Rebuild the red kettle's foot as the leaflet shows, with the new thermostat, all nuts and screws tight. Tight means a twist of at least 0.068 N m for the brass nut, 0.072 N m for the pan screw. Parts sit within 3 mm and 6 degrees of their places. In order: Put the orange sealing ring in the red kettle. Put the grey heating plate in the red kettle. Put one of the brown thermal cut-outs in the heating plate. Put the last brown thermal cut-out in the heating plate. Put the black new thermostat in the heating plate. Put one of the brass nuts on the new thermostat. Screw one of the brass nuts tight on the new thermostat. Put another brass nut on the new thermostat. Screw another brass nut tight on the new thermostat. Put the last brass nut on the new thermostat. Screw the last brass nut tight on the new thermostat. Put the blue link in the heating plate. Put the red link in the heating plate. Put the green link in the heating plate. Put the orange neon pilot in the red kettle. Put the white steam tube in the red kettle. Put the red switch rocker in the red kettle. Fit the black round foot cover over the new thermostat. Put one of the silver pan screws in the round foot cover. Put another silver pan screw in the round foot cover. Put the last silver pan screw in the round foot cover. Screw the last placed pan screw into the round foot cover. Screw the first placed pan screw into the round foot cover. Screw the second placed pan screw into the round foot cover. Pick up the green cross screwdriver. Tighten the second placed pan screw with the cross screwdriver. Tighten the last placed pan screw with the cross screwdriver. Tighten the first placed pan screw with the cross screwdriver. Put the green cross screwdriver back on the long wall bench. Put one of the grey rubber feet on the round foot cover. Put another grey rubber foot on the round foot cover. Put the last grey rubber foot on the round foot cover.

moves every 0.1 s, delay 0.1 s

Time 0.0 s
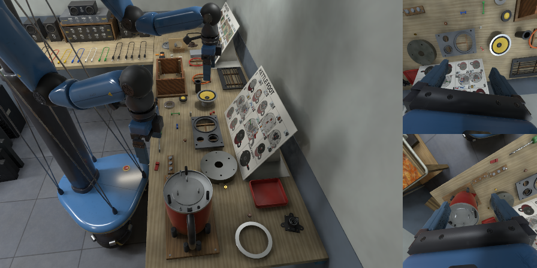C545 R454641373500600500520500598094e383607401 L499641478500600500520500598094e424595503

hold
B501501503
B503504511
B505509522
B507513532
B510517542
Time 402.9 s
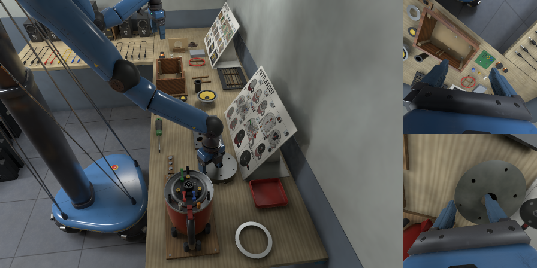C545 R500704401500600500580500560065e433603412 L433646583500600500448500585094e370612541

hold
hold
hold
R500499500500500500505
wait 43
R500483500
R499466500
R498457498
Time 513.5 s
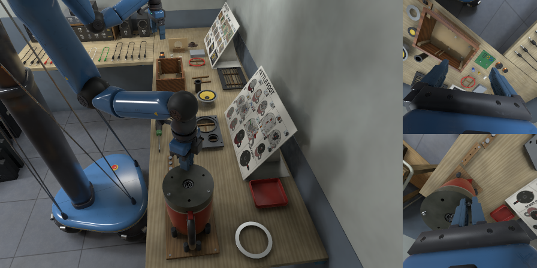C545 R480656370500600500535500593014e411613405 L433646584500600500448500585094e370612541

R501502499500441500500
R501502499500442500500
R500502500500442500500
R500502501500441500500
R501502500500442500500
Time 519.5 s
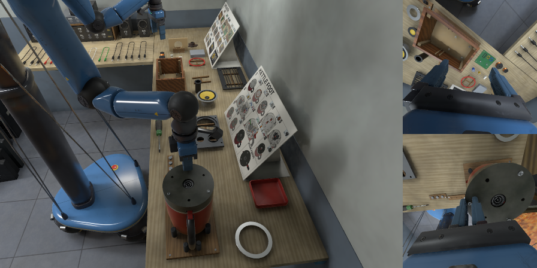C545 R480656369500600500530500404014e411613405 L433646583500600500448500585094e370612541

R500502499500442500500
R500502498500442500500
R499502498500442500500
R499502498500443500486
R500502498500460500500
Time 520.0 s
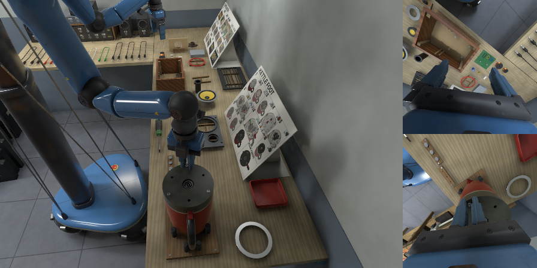C545 R480656370500600500599500484014e411613405 L433646584500600500448500585094e370612541

R501502499500483500500
hold
R501502499500501500500
R501502499500518500500
R501502499500542500500
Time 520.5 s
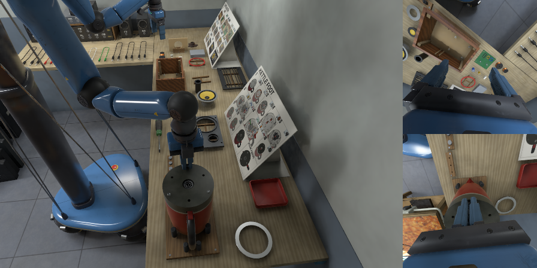C545 R480656369500600500598500520008e411613405 L433646583500600500448500585094e370612541

R501502499500555500500
R501502499500559500500
R500502499500560500500
R500502499500559500500
R500502500500560500500
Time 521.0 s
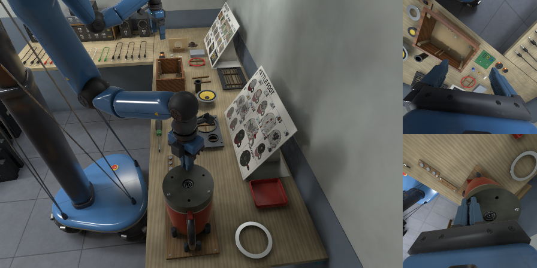C545 R480656369500600500573500432008e411613405 L433646583500600500448500585094e370612541

R500502500500560500514
R500502501500542500505
R500502501500518500500
hold
hold
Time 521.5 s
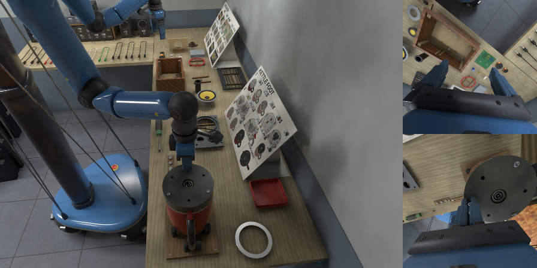C545 R480656369500600500501500400008e411613405 L433646583500600500448500585094e370612541

hold
hold
R500502501501485500500
R500502501501464500500
R500502500500452500500
R500502500500450500500
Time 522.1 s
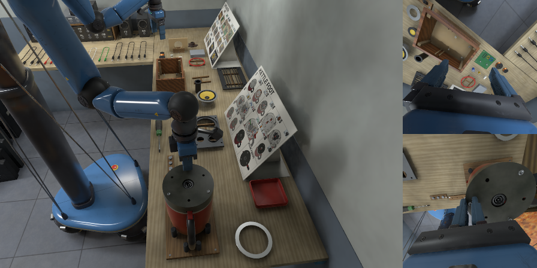C545 R480656369500600500526500403013e411613405 L433646583500600500448500585094e370612541

R501502500500465500500
R500502500500486500500
hold
hold
R500502500500500500487
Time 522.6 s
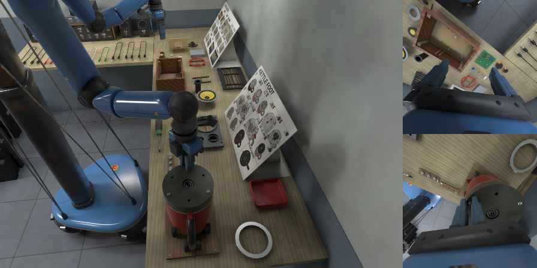C545 R480656369500600500570500429013e411613405 L433646583500600500448500585094e370612541

hold
hold
hold
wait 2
R500502500500507500500
R499502499500526500500
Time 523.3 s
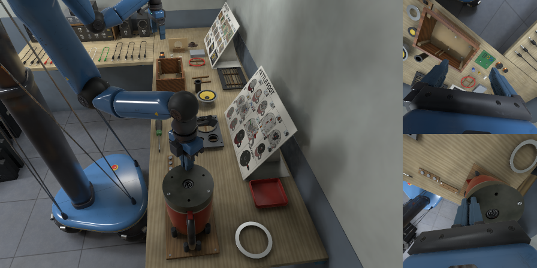C545 R480656369500600500571500429008e411613405 L433646583500600500448500585094e370612541

R499502499500544500500
R499502500500552500500
R499502500500547500514
R499502501500526500505
R500502501500509500500
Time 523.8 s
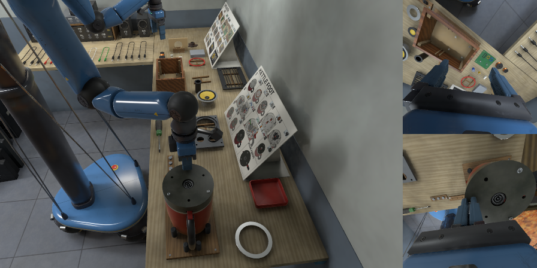C545 R480656369500600500507500400008e411613405 L433646583500600500448500585094e370612541

hold
hold
hold
R500502501501494500500
R500502501501475500500
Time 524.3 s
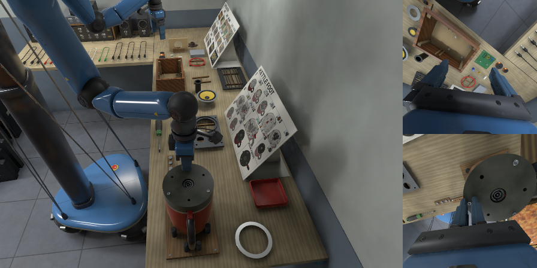C545 R480656369500600500500500400013e411613405 L433646583500600500448500585094e370612541

R500502500500457500500
R501502500500450500500
R501502500500456500500
R501502499500475500500
hold
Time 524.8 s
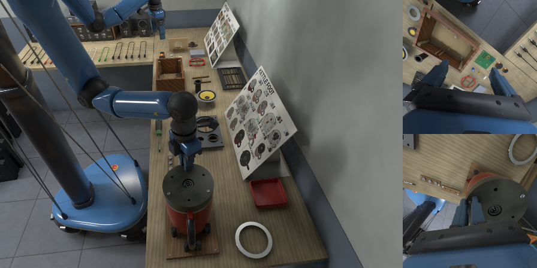C545 R480656369500600500565500424013e410613405 L433646583500600500448500585094e370612541

hold
R500496499500476500500
R500491499500452500500
R501491499500445500500
R500494500500444500500
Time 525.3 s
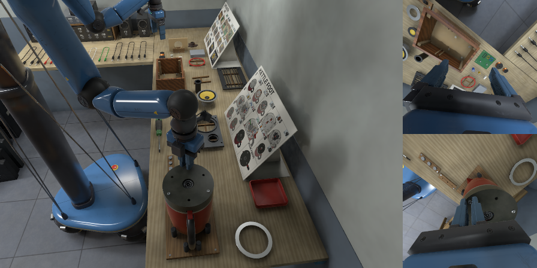C545 R480654369500600500591500458013e411613405 L433646583500600500448500585094e370612541

R499497499500444500500
R498498496500444500500
R496498491500444500500
R494499486500444500500
R492500482500444500500
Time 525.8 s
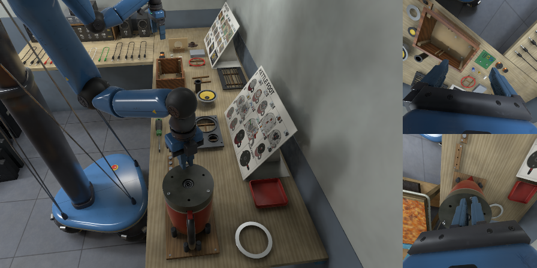C545 R479652367500600500580500560013e411613404 L433646583500600500448500585094e370612541

R490500480500446500500
R490500478500446500500
R489500477500446500500
R489500477499447500500
R490501477499447500500
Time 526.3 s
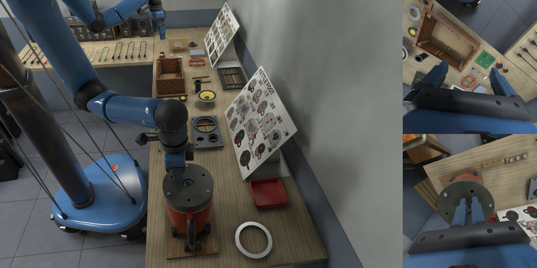C545 R474652356500600501487499599013e410612400 L433646583500600500448500585094e370612541

R491502479499445500500
R492502482500444500500
R493502486500444500500
R495502491499444500500
R497501495499461500500
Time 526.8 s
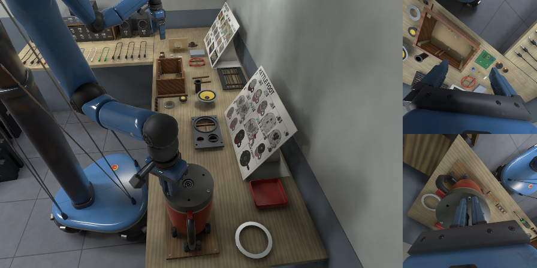C545 R469653345500600501408500539013e410611396 L433646583500600500448500585094e370612541

R499501499500484500500
R500500500
hold
hold
R501501500
R501503500500500500487
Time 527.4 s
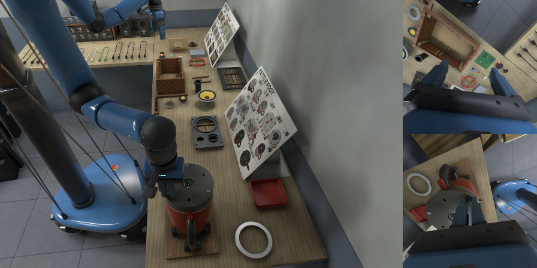C545 R468654344500600500400500504013e409611395 L434646583500600500448500585094e370612541

R500503500
hold
hold
hold
hold
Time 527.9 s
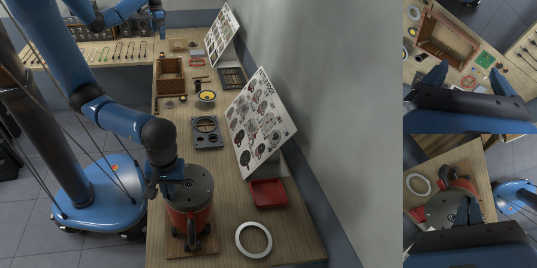C545 R469655344500600500400500504008e409611395 L434646583500600500448500585094e370612541

R501500501500501500500
R501500501500518500500
R500500501500542500500
R500500500500555500500
R501500500500558500500
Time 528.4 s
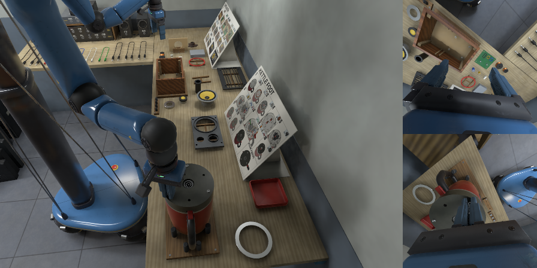C545 R469655344500600500406500534007e409611395 L433646583500600500448500585094e370612541

R501500500500558500500
R501500500500558500500
R501500500500558500500
R501500500500558500500
R500500501500558499500
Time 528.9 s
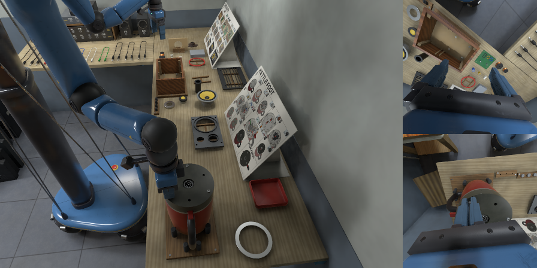C545 R469655344499600500490500599007e410611395 L433646583500600500448500585094e370612541

R500500500500558499500
R501500500500558500500
R501500500500558500500
R500500500500558500500
R500500500500559499500
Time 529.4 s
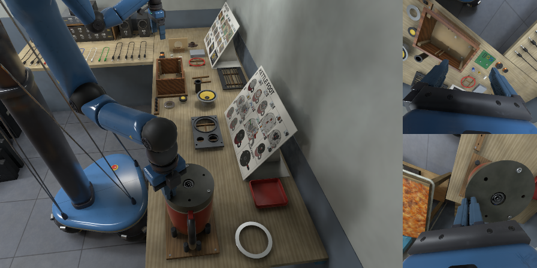C545 R469655344500600500585500553007e410611395 L433646583500600500448500585094e370612541

R500500500500558499500
R500500500500558500500
R500500500500558500500
R500500500500558500500
R500500500500559500500
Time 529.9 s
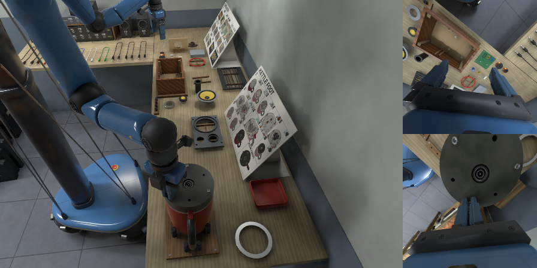C545 R469655344500600500585500447007e409611396 L433646583500600500448500585094e370612541

R500500500500559500500
R500500500500558500500
R500500500500557500500
R500500501500541500500
R500500501500517500500
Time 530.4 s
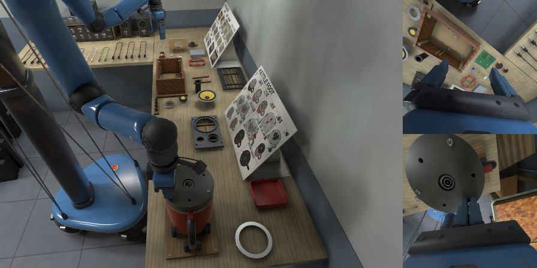C545 R469655344500600500490500400007e410611395 L433646583500600500448500585094e370612541

hold
hold
R500500500500500500514
R500500500500500500506
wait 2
R500500500500492500500
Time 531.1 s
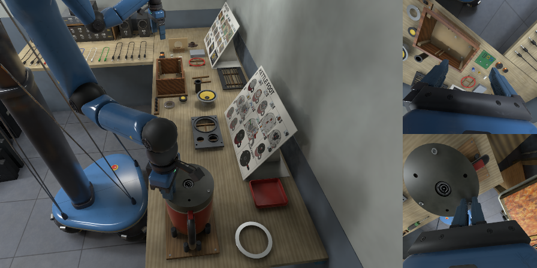C545 R469655344500600500475500403020e410611395 L433646583500600500448500585094e370612541

R500500500500470500500
R499500500500451500500
R499499500500444500500
R500499500500442500500
R500500500500441500500
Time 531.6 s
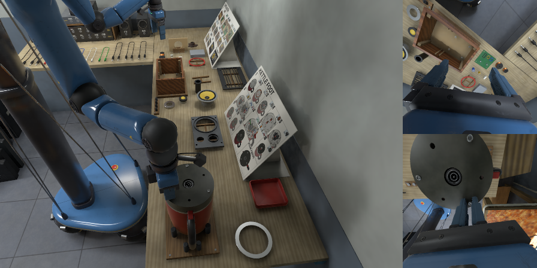C545 R469655344500600500538500407013e410611396 L433646583500600500448500585094e370612541

R500500500500441500500
R500500500500442500500
R500500500500442500500
R500500500500442500500
R499499500500442500500
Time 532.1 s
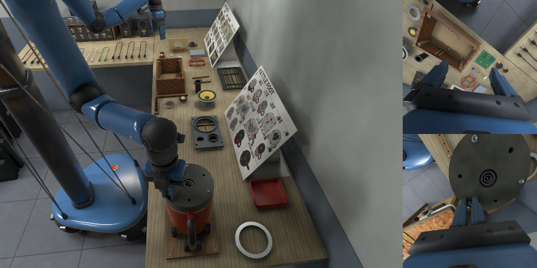C545 R469655344500600499600500494013e409611396 L434646583500600500448500585094e370612541

R499499500500442501500
R500500500500442501500
R500500500500441500500
R500500500500441500500
R500500500500442500500
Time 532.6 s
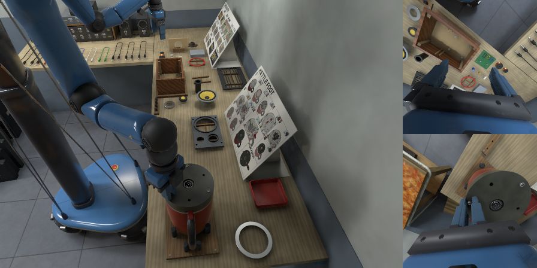C545 R469655344500600500549500587013e409611396 L434646583500600500448500585094e370612541

R500500500500442500500
R500499500500442500500
R500499500500442500500
R500500500500441500500
R500500500500441500500
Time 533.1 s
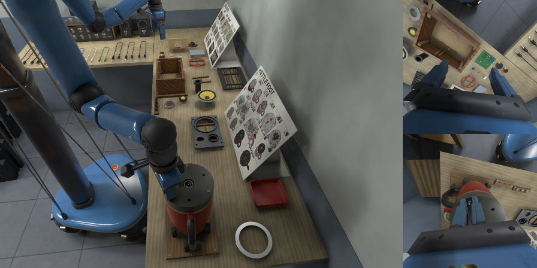C545 R469655344500600500443500582013e409611396 L433646583500600500448500585094e370612541

R500500500499442500500
R499500500499449500486
R499499500500472500500
R500499500500492500500
hold
